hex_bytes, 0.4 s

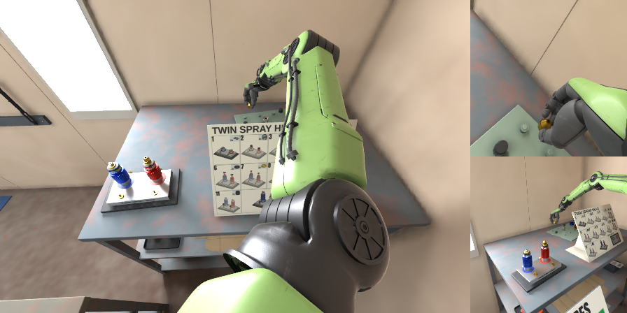R 71 500 740, -2 100 2, -40 -2 91, 16, tips 15 31 124, 23 65 125, 6 59 125, -10 42 60. Base. Head -52 50. Camera 1431, 0 77 64, 100 0 0

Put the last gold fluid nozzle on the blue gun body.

7FF8055FB800800800FD1800800800800800800800800800800800800800800800800800
